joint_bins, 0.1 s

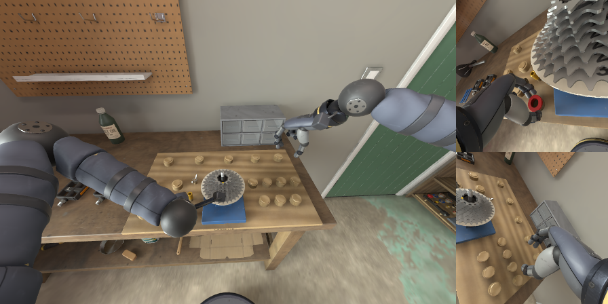R joints 109 58 -96 111 93 -60 15, 522 -179 226, 0 -1 -100, 76 65 -1, 47, tips 15 15 124, 24 78 125, 7 78 125, -10 41 66, -21 39 59. L joints 98 32 -121 140 50 -98 143, 383 151 39, 2 1 -100, -86 -50 -2, 37, tips 15 -19 125, 24 -72 125, 6 -71 126, -10 -40 66, -22 -39 60. Torso joints 704. Base. Camera 134 3 544, 75 3 -66, 3 -100 0

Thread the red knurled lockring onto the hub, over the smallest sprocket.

128 128 128 128 128 128 128 125 128 128 128 128 128 128 128 128 128 128 128 128 128 128 128 128 128 128 128 128 128 128 84 128 130 128 128 129 128 128 125 128 128 128 128 128 128 128 128 128 128 128
